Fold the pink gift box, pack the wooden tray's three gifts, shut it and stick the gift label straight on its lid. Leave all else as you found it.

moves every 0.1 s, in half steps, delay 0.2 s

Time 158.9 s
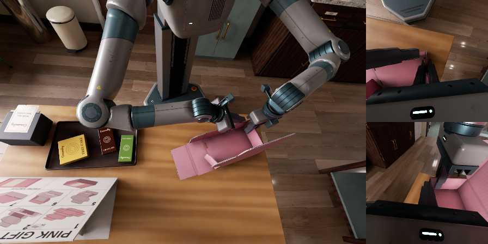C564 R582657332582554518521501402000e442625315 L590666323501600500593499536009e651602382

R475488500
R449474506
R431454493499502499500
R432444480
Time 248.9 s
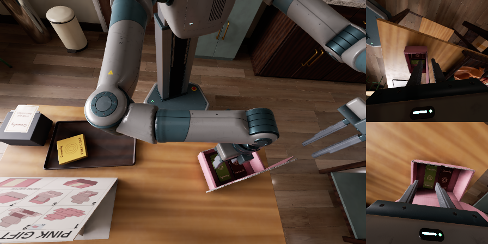C564 R550647282503600492594500533058e466591299 L610616288463590479549500413030e653587379

R383484496499500501500
R378488500
R381490506499500501500
R385494510
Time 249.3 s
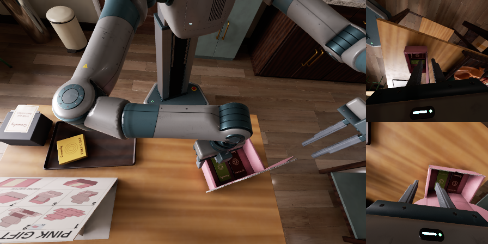C564 R533644281504600491594500533058e450589300 L609616287463590479549500413030e653587379

R390496514500500500500
R394498518
R395498520500498500500
R395498523
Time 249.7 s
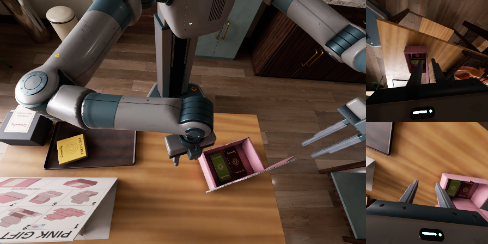C564 R513643282504599490594500533058e431588305 L609616287463590479549500413030e653587379

R397498524
R397498524501498501500
R397500524
R397500524
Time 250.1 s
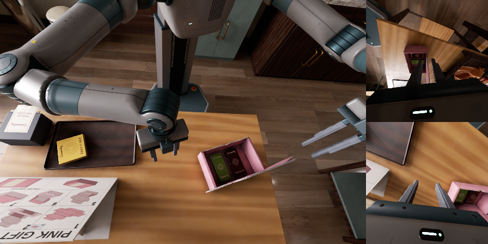C564 R495643286504599490594499534058e413586314 L609616287463590479549500413030e653587379

R397500524
R397500524
R395500523500498500500
R395502523
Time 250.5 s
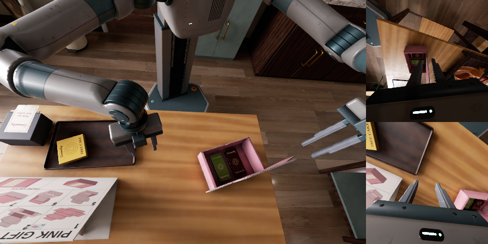C564 R478643289504599490594499535058e398583325 L609616287463590479549500413030e653587379

R397502521
R397504521
R395502520501498501500
R395502517
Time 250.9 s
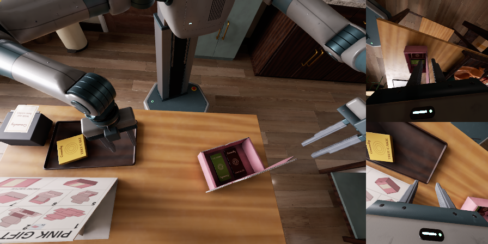C564 R460644293504599490593499536058e384579339 L609616287463590479549500413030e653587379

R394502513499498501500
R391504510
R388504504499498501500
R390506500
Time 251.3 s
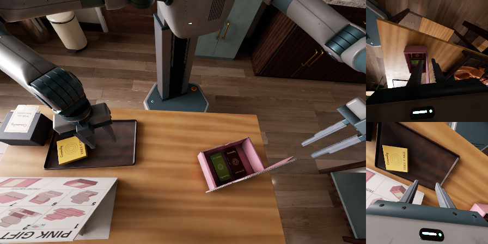C564 R442645295504599491593499537058e375572354 L609616287463590479549500413030e653587379

R394510499e477480557
R400512499500498500500
R408524499
R415544500
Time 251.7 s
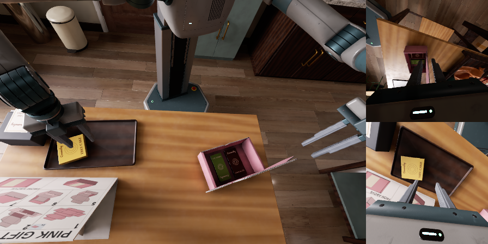C564 R423647295504599491593500538058e369566366 L609616287463590479549500413030e653587379

R435548503
R460532503
hold
hold
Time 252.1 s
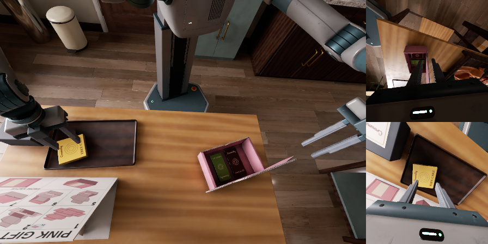C564 R410654294505599491592499538058e367564373 L609616287463590479549500413030e653586379

R500498503
hold
R500500503500500500540
R497508503500500500540
R494518503500500500540
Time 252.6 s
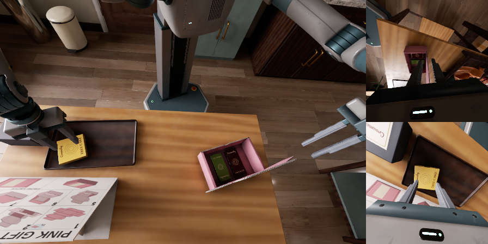C564 R408655294504599491592500538058e367564373 L609616287463590479549500413030e653586379

R492526503
R494528503500498500500
R496530501
R499530501
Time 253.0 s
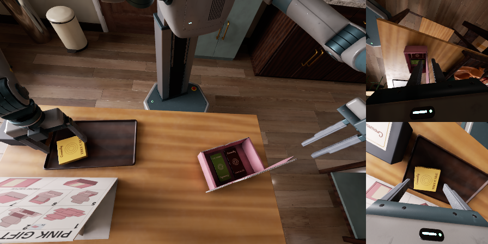C564 R408658294504599491592499538113e367564373 L609616287463590479549500413030e653586379

R499530501
R501530501
R503530500
R503530500
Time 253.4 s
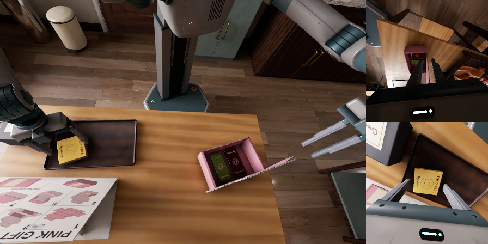C564 R407663294505600491592499539113e368565371 L609616287463590479549500413030e653586379

R501520501
R500510503
hold
R501498501
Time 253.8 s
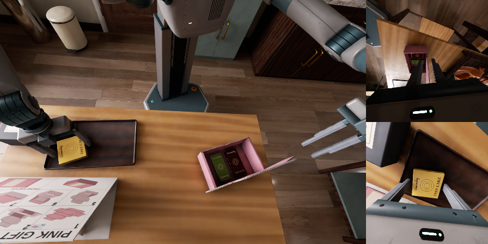C564 R407669294505600491592499539113e368566369 L609616287463590479549500413030e653586379

hold
hold
R501498501499500501496
hold
R500496503500500500496
